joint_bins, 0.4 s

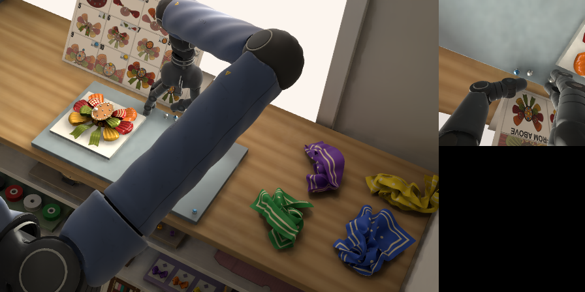R joints 118 20 -125 96 -63 23 55, 812 -75 39, 0 0 -100, -32 95 0, 46, tips 0 16 158, 15 89 178, -15 81 178. Torso joints 554. Camera -436 -730 1416, 63 27 -73, 47 -88 8

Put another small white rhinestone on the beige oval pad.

128 128 128 128 128 128 128 74 128 128 128 128 127 128 128 124 128 128
